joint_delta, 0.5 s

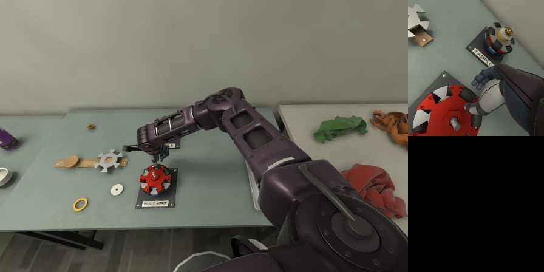R joints 78 22 -112 80 63 -63 103, 525 -67 85, -28 19 -94, 81 -48 -34, 36, tips 12 15 104, 20 64 105, 5 64 105, -8 34 54, -18 32 49. Torso joints 754. Base. Head -31 50. Camera 118 -41 691, 55 -33 -77, -51 -86 0

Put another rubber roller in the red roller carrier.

R540651456646412492572501t500500500i500500500m500500500r500500500l500500501 T498 B500500500
